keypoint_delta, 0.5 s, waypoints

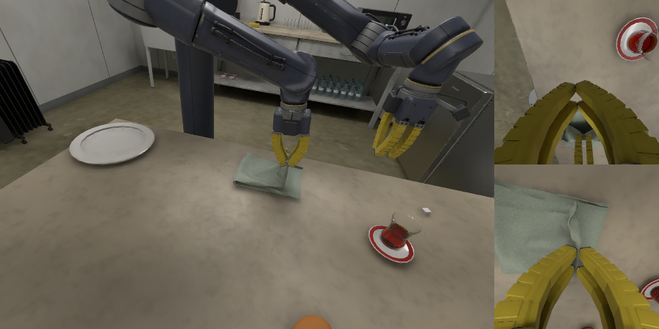R 152 382 512, 11 99 -6, 96 -12 -23, 1. L 370 294 460, 0 100 0, -23 0 -97, 0. Camera 453, 6 62 79, 100 -9 0

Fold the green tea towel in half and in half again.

R516524497506499496497500498 L500500500
